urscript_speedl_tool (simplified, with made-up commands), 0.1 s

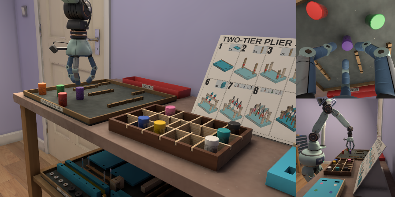R -246 198 969, 0 100 -1, 1 1 100, 46, tips 0 -31 147, 27 16 147, -27 15 147. Base. Camera 280, 1 26 97, 100 -4 0

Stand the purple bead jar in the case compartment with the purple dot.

speedl(in_tool([0.010, 0.008, 0.062, 0.00, 0.00, 0.00]), a=5)
rq_move(173)
set_thumb([0.000, 0.000, 0.000])
set_index([0.000, 0.000, 0.000])
set_middle([0.000, 0.000, 0.000])
set_base([0.000, 0.000, 0.00])
